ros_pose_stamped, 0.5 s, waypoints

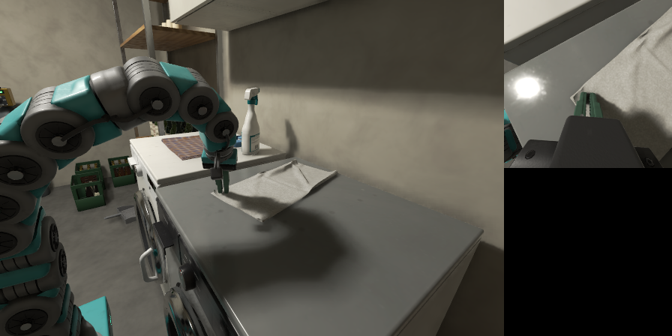R 493 -18 866, 23 36 -90, 81 -59 -3, 6. Camera 233 -537 1155, 53 77 -37, 83 -56 2
pose: {position: {x: 0.4932, y: -0.0176, z: 0.8660}, orientation: {x: -0.871, y: -0.440, z: -0.189, w: 0.110}}
gripper: {position: 0.0059}

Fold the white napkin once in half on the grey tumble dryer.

pose: {position: {x: 0.4875, y: -0.0137, z: 0.8645}, orientation: {x: -0.871, y: -0.440, z: -0.189, w: 0.110}}
gripper: {position: 0.0256}
